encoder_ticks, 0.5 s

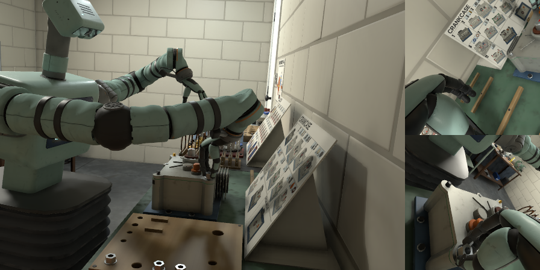R joints 94 26 -58 53 161 -126 -45, 527 -12 982, 0 0 -100, -78 63 0, 13, tips 13 24 105, 18 51 106, 3 49 106. L joints -32 93 71 129 125 -89 53, 364 362 1093, 1 0 -100, -98 19 -1, 66, tips 13 0 105, 20 -79 106, 5 -78 105. Torso joints 204. Camera 741 -872 1241, -26 95 -18, 96 28 6
3117,2341,1390,2652,3875,611,1538,13,13,24,105,18,51,106,3,49,106,1685,3108,2853,3519,3466,1030,2656,66,13,0,105,20,-79,106,5,-78,105,204

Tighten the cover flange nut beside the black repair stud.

3046,2459,1416,2881,3651,936,1743,0,14,35,102,17,42,103,4,46,104,1685,3108,2853,3520,3466,1030,2657,66,13,0,105,20,-79,106,6,-79,105,204
